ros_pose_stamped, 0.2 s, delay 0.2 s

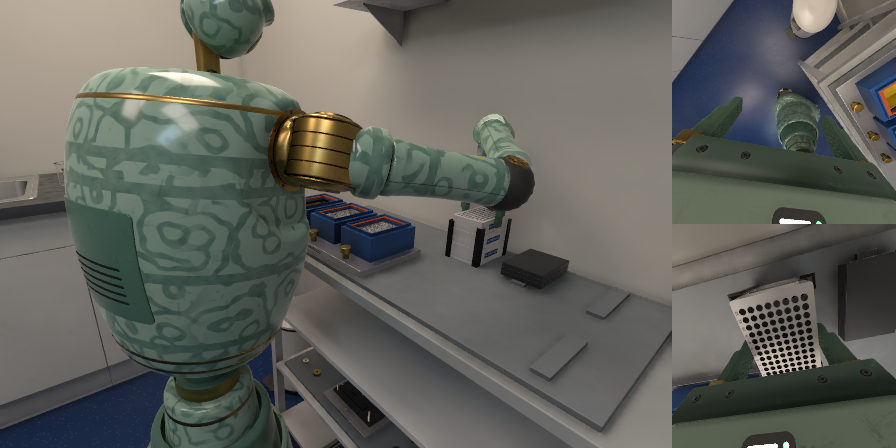R 568 -387 116, 0 0 -100, -35 -94 -1, 81. L 380 345 219, 0 0 -100, 29 -96 0, 110. Base. Camera -368 -533 400, 80 50 -33, 53 -85 1
right_pose: {position: {x: 0.5680, y: -0.3868, z: 0.1158}, orientation: {x: -0.984, y: 0.180, z: -0.002, w: 0.003}}
right_gripper: {position: 0.0812}
left_pose: {position: {x: 0.3801, y: 0.3451, z: 0.2187}, orientation: {x: -0.989, y: -0.145, z: -0.002, w: 0.001}}
left_gripper: {position: 0.1100}
base: {forward: 0.0000, left: 0.0000, turn_left: 0.000}

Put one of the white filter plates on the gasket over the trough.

right_pose: {position: {x: 0.5679, y: -0.3860, z: 0.1362}, orientation: {x: -0.984, y: 0.180, z: -0.002, w: 0.003}}
right_gripper: {position: 0.0676}
base: {forward: 0.0000, left: 0.0001, turn_left: 0.000}
